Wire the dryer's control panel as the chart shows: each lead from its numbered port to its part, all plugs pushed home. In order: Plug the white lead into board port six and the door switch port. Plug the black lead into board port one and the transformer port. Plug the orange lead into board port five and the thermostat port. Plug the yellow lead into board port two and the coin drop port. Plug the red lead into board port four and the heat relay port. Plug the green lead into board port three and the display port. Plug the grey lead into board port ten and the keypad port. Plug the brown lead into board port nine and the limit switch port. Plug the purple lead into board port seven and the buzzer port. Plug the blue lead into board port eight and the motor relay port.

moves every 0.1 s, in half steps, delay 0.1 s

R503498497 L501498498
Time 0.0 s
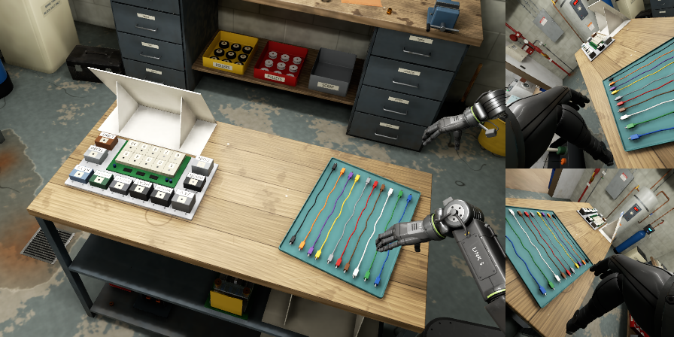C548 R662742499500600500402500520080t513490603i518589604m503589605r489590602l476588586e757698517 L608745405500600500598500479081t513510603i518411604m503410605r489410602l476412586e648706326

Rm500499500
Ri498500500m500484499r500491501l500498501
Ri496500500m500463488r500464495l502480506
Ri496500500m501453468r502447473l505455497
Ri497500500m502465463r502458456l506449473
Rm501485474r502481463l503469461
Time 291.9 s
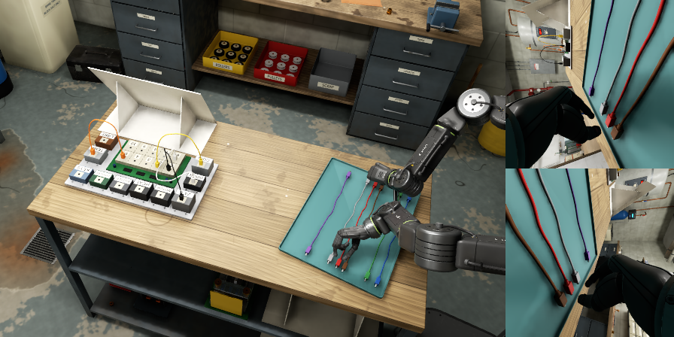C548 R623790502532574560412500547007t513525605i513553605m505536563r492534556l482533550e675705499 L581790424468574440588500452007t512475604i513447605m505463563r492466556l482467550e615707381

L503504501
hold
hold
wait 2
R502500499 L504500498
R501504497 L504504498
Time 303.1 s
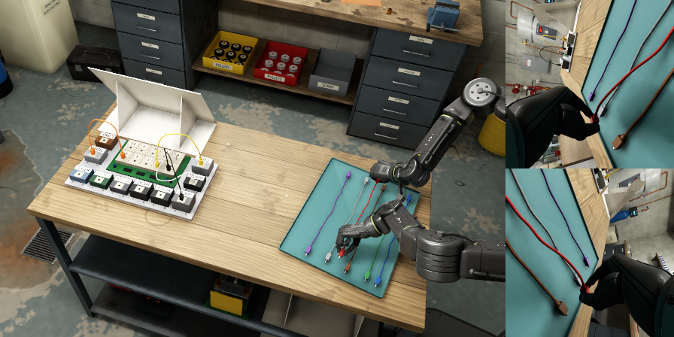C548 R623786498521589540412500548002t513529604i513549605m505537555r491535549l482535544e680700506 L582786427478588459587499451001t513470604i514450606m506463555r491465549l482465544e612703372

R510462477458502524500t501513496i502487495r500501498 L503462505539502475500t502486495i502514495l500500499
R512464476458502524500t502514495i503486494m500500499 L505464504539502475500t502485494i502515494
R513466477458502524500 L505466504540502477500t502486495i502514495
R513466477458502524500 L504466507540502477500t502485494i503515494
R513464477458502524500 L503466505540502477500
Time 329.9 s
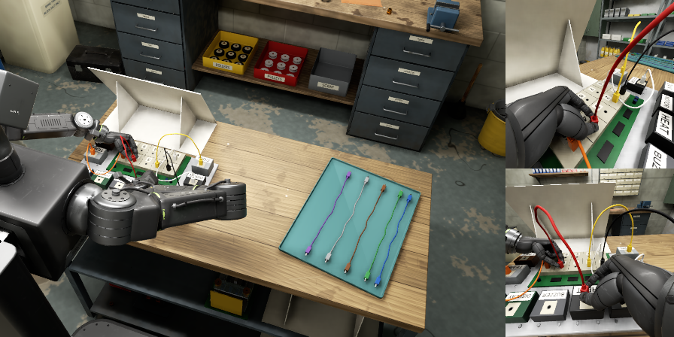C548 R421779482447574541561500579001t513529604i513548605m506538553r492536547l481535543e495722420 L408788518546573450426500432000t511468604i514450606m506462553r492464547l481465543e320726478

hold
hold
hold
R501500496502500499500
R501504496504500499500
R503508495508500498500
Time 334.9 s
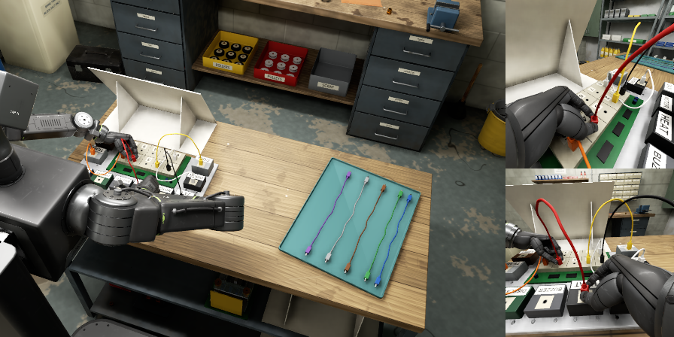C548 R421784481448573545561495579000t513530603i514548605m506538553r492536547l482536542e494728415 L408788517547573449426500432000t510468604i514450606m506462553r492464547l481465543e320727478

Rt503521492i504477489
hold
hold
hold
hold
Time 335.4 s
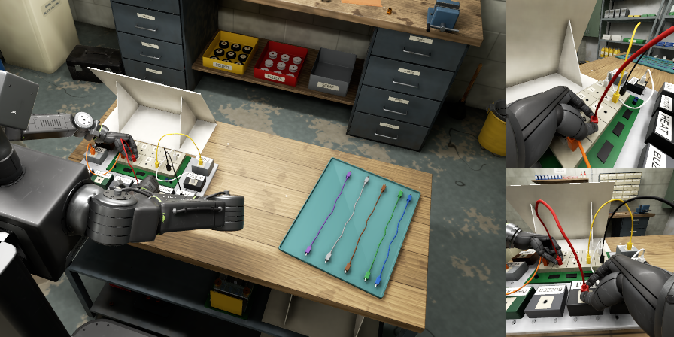C548 R421784481448573545561495579000t512530604i514549605m506538553r492536547l482536542e494728415 L408788517547573450426500432000t510468604i514450606m506462553r492464547l481465543e320726478

R499498498
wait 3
Rt502513495i502486494 Lt505478491i503523489
Rt500502499i500498499 Lt504489495i502513494m500501503r500501502l501501502
Rt500499500i500501500 Lt503503500i499499499m500501507r500501504l501501505
Rt500499500i500501500 Lt502510501i498492500m499500507r500502507
Rt500498500i500501500 Lt502511501i498492500m499500505l500501503
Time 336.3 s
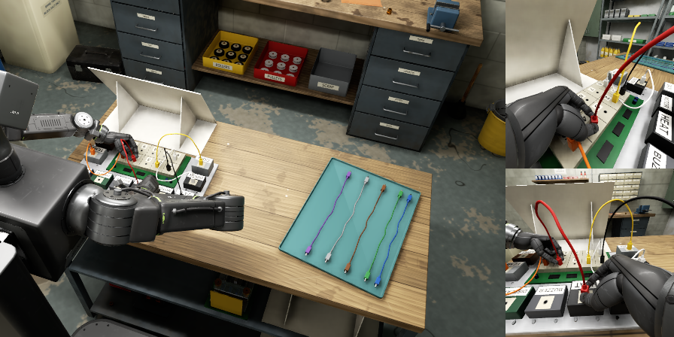C548 R421784481448573545561495579003t512528604i513550605m506538553r492536547l482536542e494728416 L408788517547573449426500432002t511470604i514448605m506463558r492465550l482466546e320727478

Rt500498500i500502500 Lt501510500m500500502r500501504
Rt501494500i500507500m500499502r500500501l500499502 Lt500504500i499498500m500500502l500500501
Rm500500504r500499503l500498504 Ll500500501
Rm500498505l500499503 Lt500499500l500500501
Rm500499506r500498505l500499504 Li500501500l500500501
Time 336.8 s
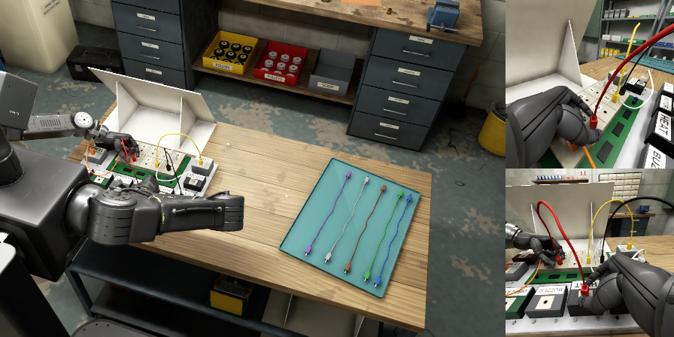C548 R421784481448573545561495579012t512522604i513557606m506537556r492535549l482534545e494728416 L408788517547572449426500432015t513480605i512442606m505463562r492466555l482467549e320727478

Ri499500500m500500505r500500503l500499503 Lt500499500
Rm500501504r500500503l500499503
R501498496r500500502l501499502
R503492495l500500501 L497494499
R506482492r500500502l500500501 L496488501
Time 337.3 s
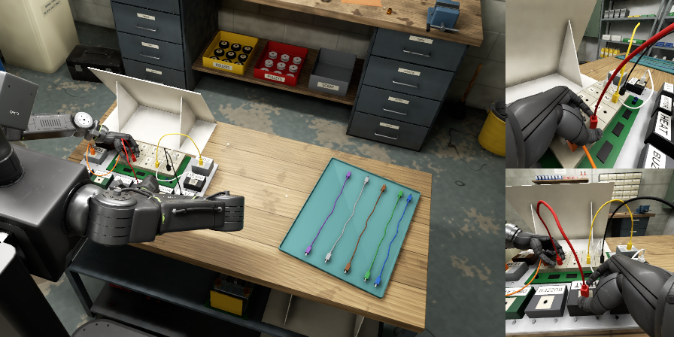C548 R421783481448573545561495579013t512522604i512558606m506536562r492534554l482533549e494728415 L408788517547572449426500432014t513479605i512442606m505463562r492466555l482467549e320727478

R511470488r500500501 L493478504
R516458484 L488468508
R521444481499498496500 L485458513501498502500
R523430480496494495500e534450489 L482448516501496502500
R522420478496492493500e537438490 L482442516503494503500
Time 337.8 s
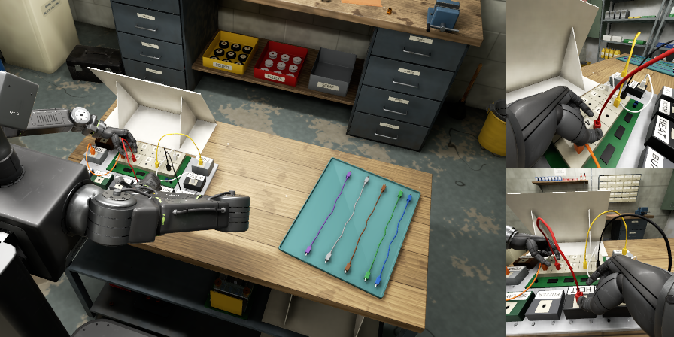C548 R424776479449574544561495579013t512522604i512558606m506537562r492534555l482533550e497725413 L406782519547573450427500432014t513479605i513442606m505463562r492466555l482467549e318724479

R521416481496490493500 L483440512504492505500
R523414486493488492500 L484436509504490505500
R528418495493488492500 L484434509504488507500
R539424508492486490500 L486434509504486507500
R547432521492486490500 L485434511504486507500e475436512
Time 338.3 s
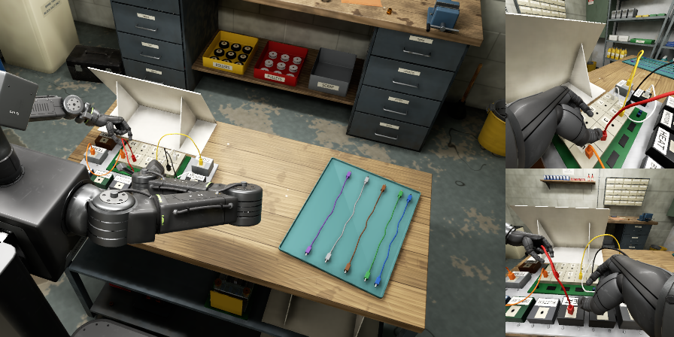C548 R429760476450578537555495584013t512522604i512558606m506537562r492534555l482533550e504713410 L403771522547576455431499427014t513479605i513442606m505463562r492466555l482467549e312715481

R554440531492488490500e525426481 L485436511504484507500
R558448536493488492500e521430481 L482436510505484509500
R562454541493488492500 L478438509505482509500
R564458542493488492500 L475440508506482511500
R567460543495490491500 L473440509508482510500
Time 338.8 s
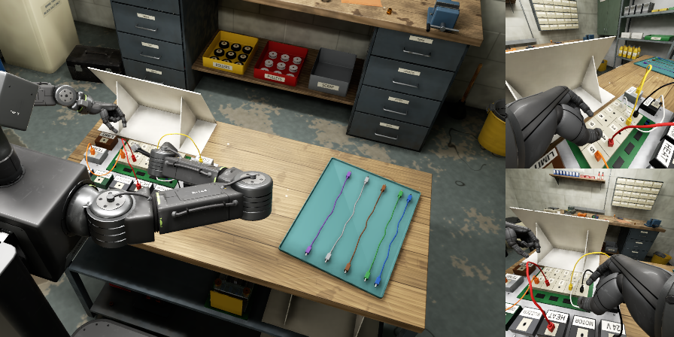C548 R440750483452583529547496588013t512522604i512558606m506537562r492534555l482533550e509699406 L400759525547580463440498420014t513479605i513442606m505463562r492466555l482467549e307701483

R565460544495490491500 L473440507508480510500
R565460546495490491500 L473440507508480510500
R564460547495490491500 L472442505506478513500
R564460547493490492500 L470442505506478513500
R564460547493490492500e495456510 L468442504508478512500
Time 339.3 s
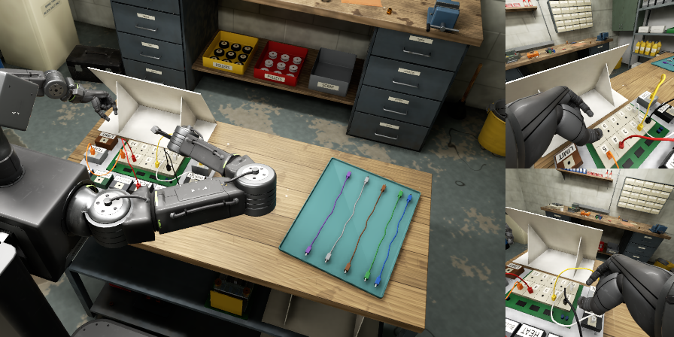C548 R453743492456587522540498592013t512522604i512558606m506537562r492534555l482533550e511690404 L394747527546585474452498412014t513479605i513442606m505463562r492466555l482467549e302687482

R564460547495490491500 L468442504508478512500e480458485
R560460543495490491500 L468446506508480510500
R552462538496490493500 L473452507506482511500
R543472530496492493500 L478462505505484509500
R530480522 L486472502
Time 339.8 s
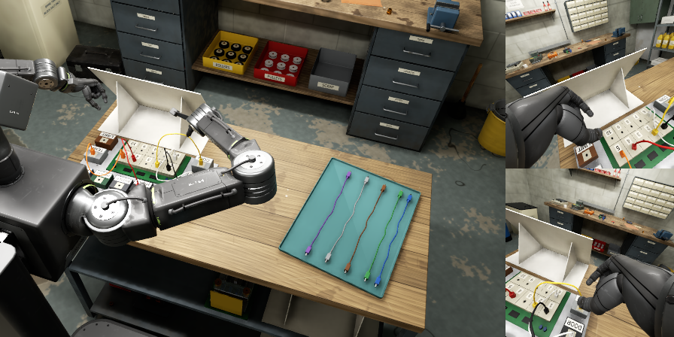C548 R465736500459590515533500594013t512522604i512558606m506537562r492534555l482533550e510682405 L388737529542589484465500406014t513479605i513442606m505463562r492466555l482467549e298679479

R519488513 L491482499501494504500
R510492505 L495490497501496502500
hold
L499496496
hold
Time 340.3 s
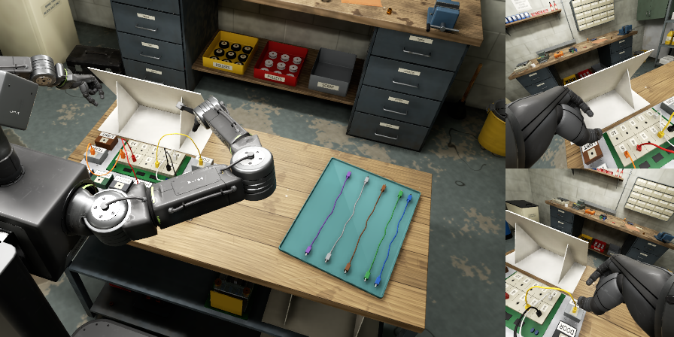C548 R469734503460591513531500595013t512522604i512558606m506537562r492534555l482533550e509680407 L387734530541590487469500405014t513479605i513442606m505463562r492466555l482467549e297678478

hold
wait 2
B500496500
B499491500
B498486500
B498481500
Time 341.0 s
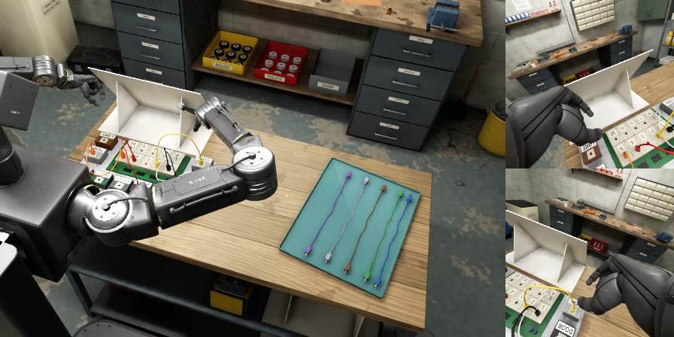C548 R470734502460591513531500595013t512522604i512558606m506537562r492534555l482533550e511680406 L388734529541590487469500405014t513479605i513442606m505463562r492466555l482467549e298678477

B498476500
B497471500
B496467500
B496463500
B496458500
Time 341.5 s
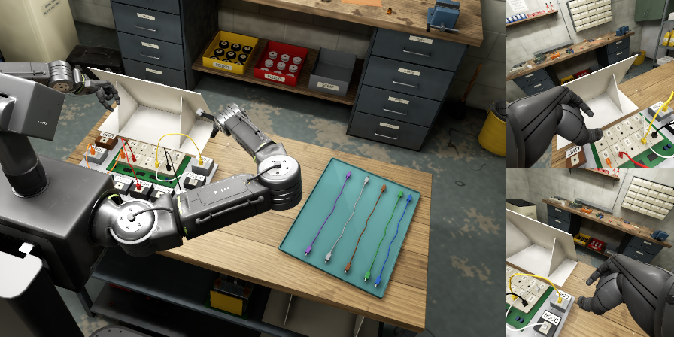C548 R485734496460591513532500595013t512522604i512558606m506537562r492534555l482533550e524680400 L403734523541590487469500405014t513479605i513442606m505463562r492466555l482467549e311678471

B495454500
B495450500
B495447500
B494444500
B494441500
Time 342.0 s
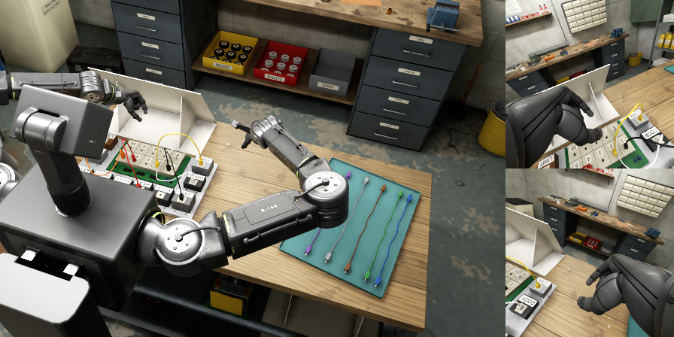C548 R509734485460591513531500595013t512522604i512558606m506537562r492534555l482533550e547680390 L427734512541590487469500405014t513479605i513442606m505463562r492466555l482467549e335678461

B494438500
B493436500
B493434500
B493433500
B493432501
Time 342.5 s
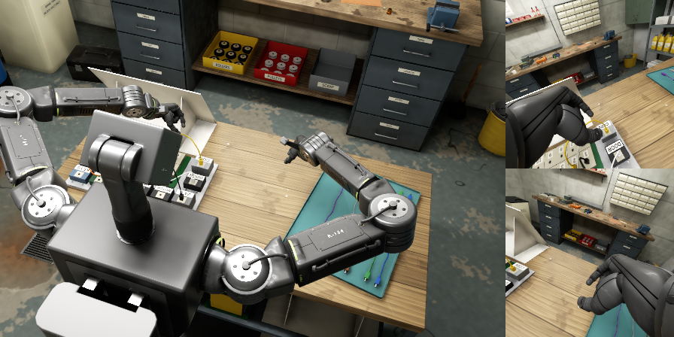C548 R541734471460591513531500595013t512522604i512558606m506537562r492534555l482533550e579680376 L459734498541590487469500405014t513479605i513442606m505463562r492466555l482467549e366678447

B493431501
B493430500
B492431500
B492431500
B493432500
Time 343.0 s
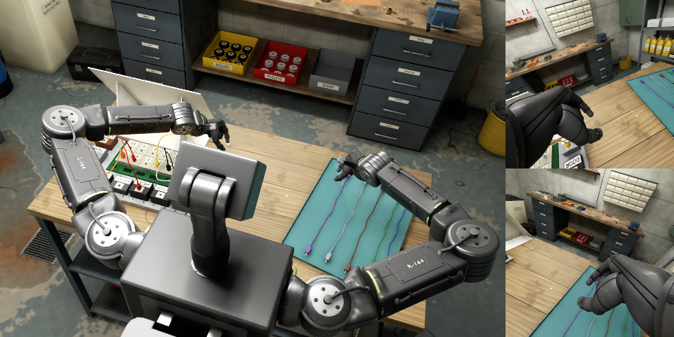C548 R576734455460591513531500595013t512522604i512558606m506537562r492534555l482533550e614680361 L494734482540590487469500405014t513479605i513442606m505463562r492466555l482467549e401678431

B493433500
B493435500
B494437500
R497498499 B494439500
L497500499 B494441500
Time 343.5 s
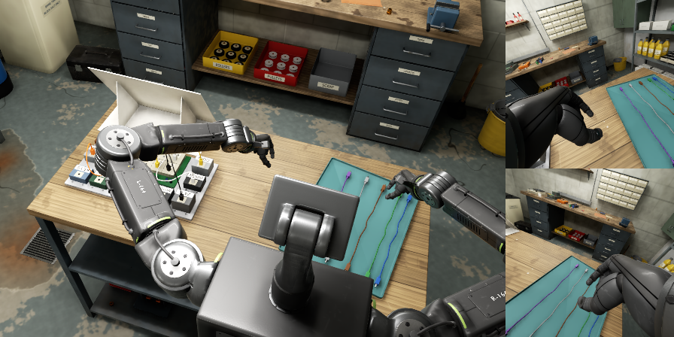C548 R609734441460591513531500595013t512522604i512558606m506537562r492534555l482533550e647680346 L527734467540591487469500405014t513479605i513442606m505463562r492466555l482467549e434678417

B494444500
B494447500
B495451500
B496455500
B496459500
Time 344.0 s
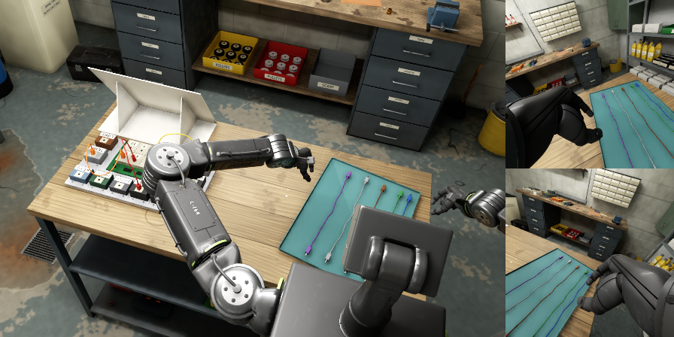C548 R636734429460591513531500595013t512522604i512558606m506537562r492534555l482533550e675680334 L554734455540591487469500405014t513479605i513442606m505463562r492466555l482467549e462678404

B496463500
B496468500
B497473500
B498477500
B498482500
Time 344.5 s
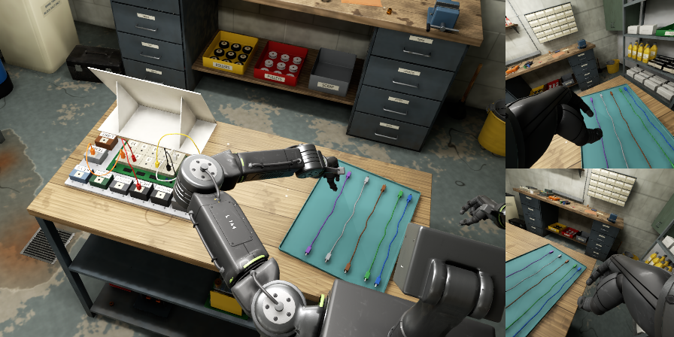C548 R653734421460591513531500595013t512522604i512558606m506537562r492534555l482533550e692680326 L571734448540591487469500405014t513479605i513442606m505463562r492466555l482467549e479678397

B498487501
B499492500
B500497501
B500496504
B499490511
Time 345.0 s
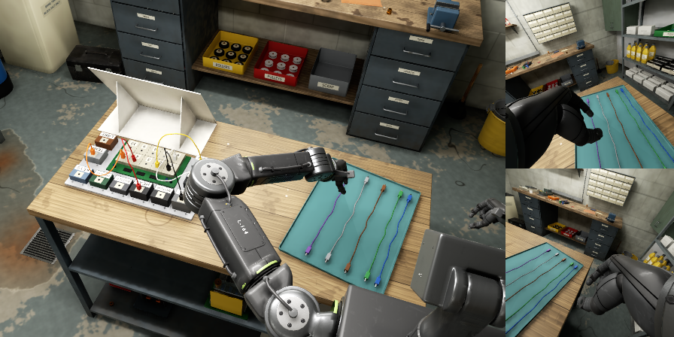C548 R657734420460591513531500595013t512522604i512558606m506537562r492534555l482533550e698680324 L575734446540591487470500405014t513479605i513442606m505463562r492466555l482467549e485678394

B498482519
B498475526
B498469533
B498462540
B497456546
